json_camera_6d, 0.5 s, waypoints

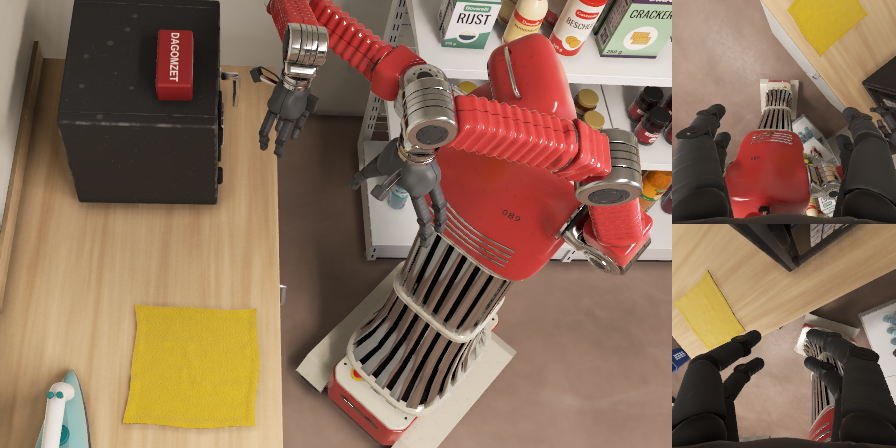R -113 -171 1633, -24 65 72, 39 -62 69, 50, tips 18 -33 147, 18 33 147, -18 32 147, -18 -33 147. L 97 -31 1295, -12 50 86, -74 -62 26, 126, tips 18 74 147, 18 -74 147, -18 -74 147, -18 74 147. Camera 2513, 12 -50 -86
{"right": {"position": [-0.113, -0.171, 1.633], "rotation": [-0.888, -0.448, 0.103, 0.390, -0.615, 0.685], "gripper": 0.050, "thumb": [0.018, -0.033, 0.147], "index": [0.018, 0.033, 0.147], "middle": [-0.018, 0.032, 0.147], "ring": [-0.018, -0.033, 0.147]}, "left": {"position": [0.097, -0.031, 1.295], "rotation": [-0.663, 0.601, -0.447, -0.739, -0.622, 0.260], "gripper": 0.126, "thumb": [0.018, 0.074, 0.147], "index": [0.018, -0.074, 0.147], "middle": [-0.018, -0.074, 0.147], "ring": [-0.018, 0.074, 0.147]}}

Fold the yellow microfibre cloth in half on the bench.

{"right": {"position": [-0.112, -0.113, 1.596], "rotation": [-0.896, -0.344, -0.282, 0.091, -0.764, 0.639], "gripper": 0.050, "thumb": [0.018, -0.033, 0.147], "index": [0.018, 0.033, 0.147], "middle": [-0.018, 0.033, 0.147], "ring": [-0.018, -0.033, 0.147]}, "left": {"position": [0.097, -0.031, 1.295], "rotation": [-0.663, 0.601, -0.446, -0.739, -0.622, 0.259], "gripper": 0.126, "thumb": [0.018, 0.074, 0.147], "index": [0.018, -0.074, 0.147], "middle": [-0.018, -0.074, 0.147], "ring": [-0.018, 0.074, 0.147]}}
